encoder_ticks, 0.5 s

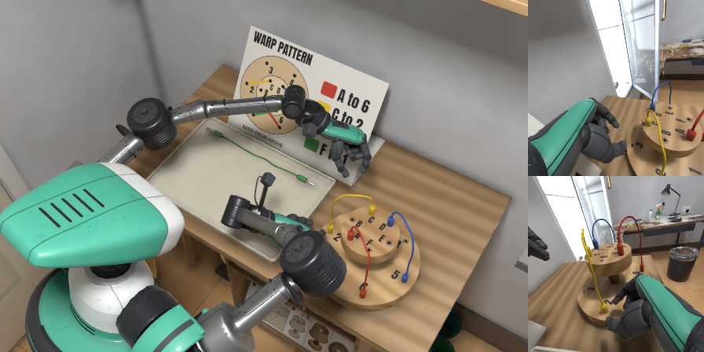R joints 132 19 -125 118 -114 101 21, 533 -122 85, 72 -1 -69, 1 -100 2, 13, tips 15 27 124, 15 66 125, 6 44 74, -10 41 66, -21 39 60. L joints 114 9 -87 57 108 -51 15, 651 -132 214, -14 -39 -91, -80 59 -13, 14, tips 15 -26 125, 15 -67 126, 6 -43 74, -10 -40 66, -21 -39 59. Torso joints 156. Base. Camera -52 -639 1356, 38 45 -80, 72 -69 -5
3544,2261,626,3393,745,3198,2285,13,15,27,124,15,66,125,6,44,74,-10,41,66,-21,39,60,3342,2155,1063,2698,3277,1469,2218,14,15,-26,125,15,-67,126,6,-43,74,-10,-40,66,-21,-39,59,156,0,0,2048

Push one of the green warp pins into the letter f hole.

3570,2232,631,3376,767,3189,2151,14,15,27,124,15,67,126,6,44,74,-10,41,66,-21,39,60,3403,2285,1006,2864,3189,1436,2386,14,15,-26,125,15,-67,125,6,-43,74,-10,-40,66,-21,-39,59,158,0,0,2048
